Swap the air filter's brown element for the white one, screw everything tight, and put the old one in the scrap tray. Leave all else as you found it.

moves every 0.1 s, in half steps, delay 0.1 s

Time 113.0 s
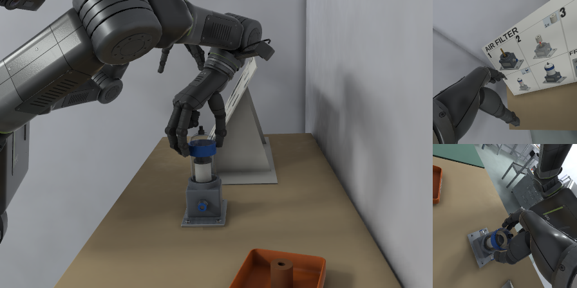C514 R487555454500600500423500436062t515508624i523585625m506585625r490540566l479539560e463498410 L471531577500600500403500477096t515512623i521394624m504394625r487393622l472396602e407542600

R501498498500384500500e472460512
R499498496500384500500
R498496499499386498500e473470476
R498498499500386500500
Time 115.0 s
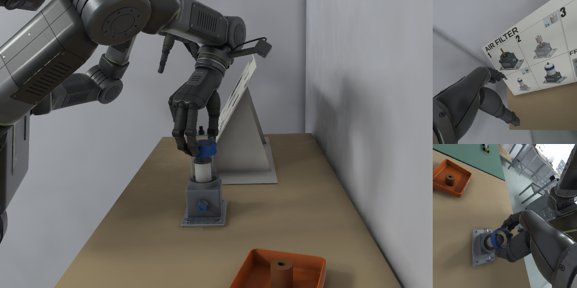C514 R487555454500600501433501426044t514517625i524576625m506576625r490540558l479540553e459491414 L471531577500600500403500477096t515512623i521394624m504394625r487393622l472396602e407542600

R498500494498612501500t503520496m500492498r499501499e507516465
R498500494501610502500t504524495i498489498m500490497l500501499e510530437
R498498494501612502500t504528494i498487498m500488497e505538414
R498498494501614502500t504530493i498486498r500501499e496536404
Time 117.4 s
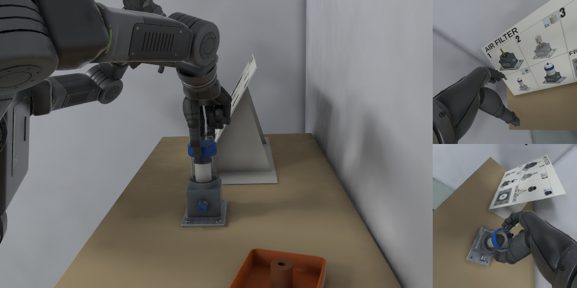C514 R487555454500600500519500598062t515508624i524585625m507585625r490541562l478539556e442502366 L471531577500600500403500477096t515512623i521394624m504394625r487393622l472396602e407542600

Rr500500502
Rr500500502l501500502
R498498499500496500500r500500502
R498500499500460500500r500500502
R499500498500418500500l500500501
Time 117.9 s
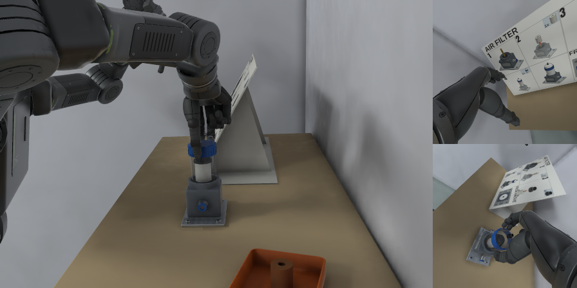C514 R487555454500600500516500599061t515509624i524585625m506585625r490541565l479539559e442502366 L471531577500600500403500477096t515512623i521394624m504394625r487393622l472396602e407542600

R500500500500392500500r500499501
R498498501500384500500
R496498501501384502500
R496498501501384502500
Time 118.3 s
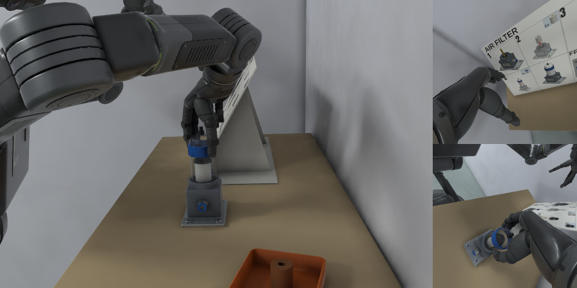C514 R488555454500600500446500584061t515509624i524585625m506585625r490540566l479539559e453508374 L471531577500600500403500477096t515512623i521394624m504394625r487393622l472396602e407542600

R496498501500384500500e553504593
R498498501500384500500
R498498501498384499500
R498500499498384499500e519474592
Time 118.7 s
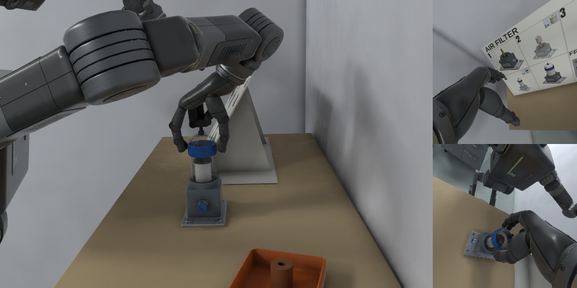C514 R488555454500600501402499520061t515509624i524585625m506585625r490540566l479539559e464510391 L471530577500600500403500477096t515512623i521394624m504394625r487393622l472396602e407542600

R498498499498384499500e492432591
R498496499498384499500e473410590
R498494499498386499500e470426571
R497496497498386499500e478456539
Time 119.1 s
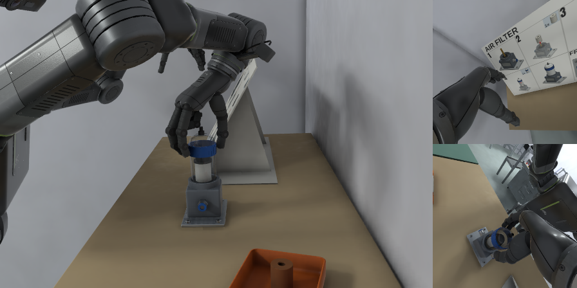C514 R488556454500600501417500444061t515509624i524585625m506585625r490540566l479539559e464500408 L471531577500600500403500477096t515512623i521394624m504394625r487393622l472396602e407542600

R499498496499386498500e476462519
R501498496500384500500e473462501
R499496496500386500500
R498496499500384500500e479480462
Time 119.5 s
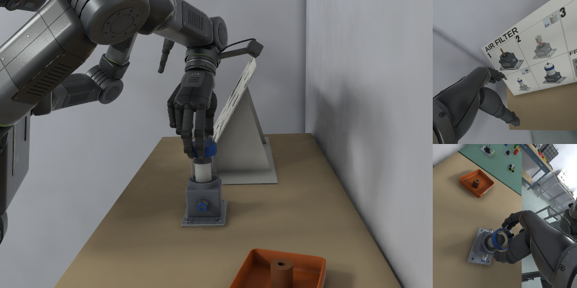C514 R488555454499600500482500402061t515509624i524585625m506585625r490540566l479539559e458491413 L471531577500600500403500478096t515512623i521394624m504394625r487393622l472396602e407542600

R498498499500386500500
R498498499499390498500t500503500i500498500m500498500
R497498497500412500500t500508500i500492500m500492500
R499498496500440500500t500512500i500488500m500488500
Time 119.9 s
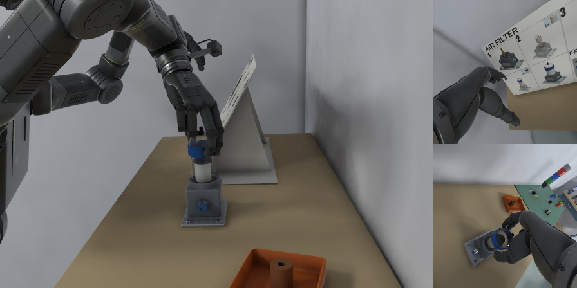C514 R487555454500600500557500418059t515510624i524584625m506584625r490540566l479539559e455489403 L471531577500600500403500477096t515512623i521394624m504394625r487393622l472396602e407542600

R499498498500466500500t500511500i500489500m500488500
Rt500509499i499497499m500497499r500500499
R498500499502534499500t501524495i499491498m500492497r500500497l500501498e502490531
R498500499502584499500t503538488i498483496m499485494l501500497
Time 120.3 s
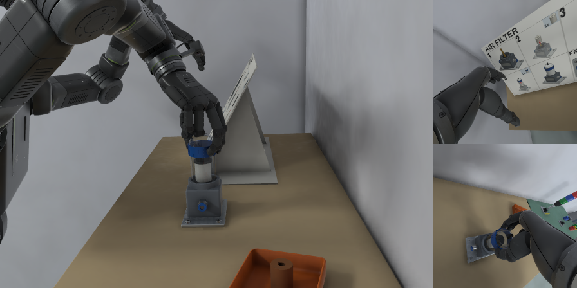C514 R488555454500600500572500431046t515516625i524577625m506577626r490540566l479539559e454490396 L471531577500600500403500477096t515512623i521394624m504394625r487393622l472396602e407542600

R498498499500614500500t504540487i498481496m499483494r500500497
R499498498498620501500t504541486i498478495m499479493r500500497l501501498e522508571
R499498496498620501500r500500497l501500498
R497498497500620500500r500500497l500500498e516514543
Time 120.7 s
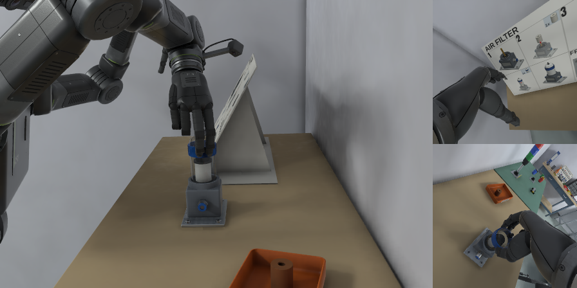C514 R488555454500600500504500400043t515518624i524576625m506577625r490540562l479540556e456489409 L471531577500600500403500477096t515512623i521394624m504394625r487393622l472396602e407542600

R497498497500620500500t504538487i497480495m500481494r500500497l500500498
R497498497500618500500t504535489i497482496m500482495l500500498
R497498497500618500500t504533490i497483496m499484495r500501497l500501498e511516493
R497500497500618500500t503532491i498484497l500501498
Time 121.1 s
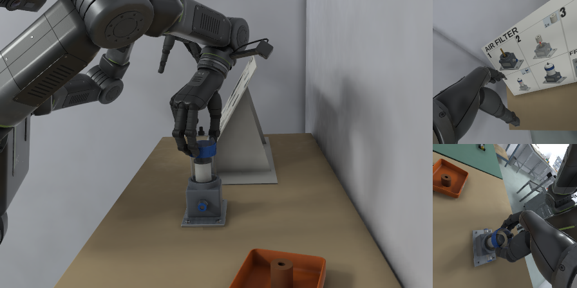C514 R488555454500600500429500430044t515518624i524576625m507577625r490540559l479540553e459492414 L471531577500600500403500477096t515512623i521394624m504394625r487393622l472396602e407542600

R498498499500620500500t503531492m499485496e506518453
R498500499500618500500t503530492i498485497r499501499l500501499e505528426
R497500497502620499500m500486496l500501499e500536402
R497500497502618499500t502529492r499502499e489538391
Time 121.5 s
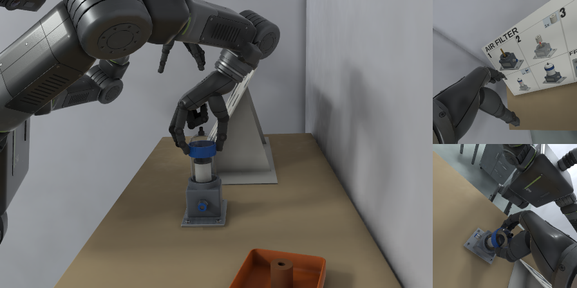C514 R488556454500600499400500505044t516518624i524576625m506577625r490541557l478541552e460496405 L471530577500600500403500477096t515512623i521394624m504394625r487393622l472396602e407542600

R498500499501620502500t502530492e477538388
R498498499500620500500e463524396
R498498499500620500500t503532491i498484497m500485496e449518398
R498500499502614499500e445518407
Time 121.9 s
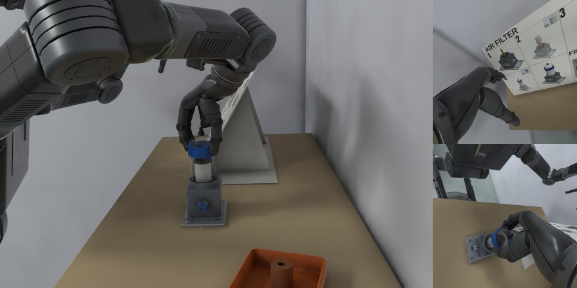C514 R488556454500600499436501577044t513518624i524576625m507577625r490542556l478542551e456502384 L471531577500600500403500477096t515512623i521394624m504394625r487393622l472396602e407542600

R498498501502578499500
R501498502502536499500t512530492m498483495
R505498503t519529493i496488497
Rt521527494i496489498m497483496
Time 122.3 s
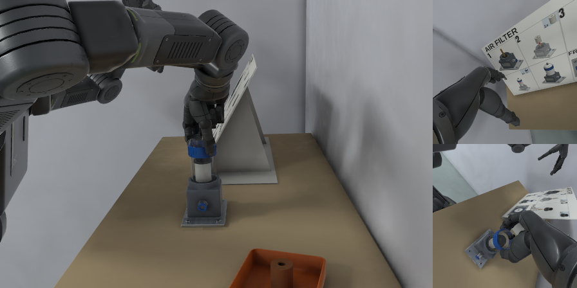C514 R487556454499600500474499597042t503519623i526573625m508578625r490542556l478542551e449504371 L471530576500600500403500477096t515512623i521394624m504394625r487393622l472396602e407542600

R504498501499504498500t522526494m498485496
R502498501499504498500t512515498i497494499m499492498
R502498501499502498500t500502500i500499500m501500500
R502498501499500498500t497500500i500501500m501501500
R502498499499498498500t498499500m501502500
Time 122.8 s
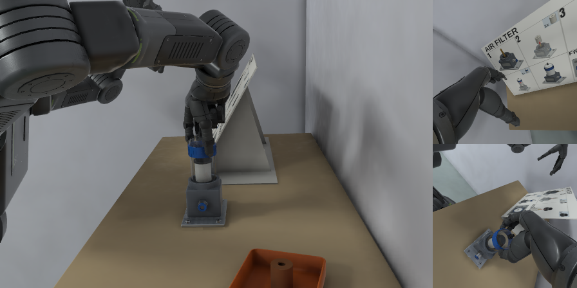C514 R487556454499600501474499597044t506517624i527575625m506577625r490542556l478542551e449504371 L471531577500600500403500477096t515512623i521394624m504394625r487393622l472396602e407542600

R499498498498496499500t498499499i500501500m500503500
R498498499498494501500t499498499i500501500m500504500
R498480499500486500500t503492500i499507500m500508500r500498502l500499501
R498446499500468500500t507489501i497514499m500512500r500498506l500499503
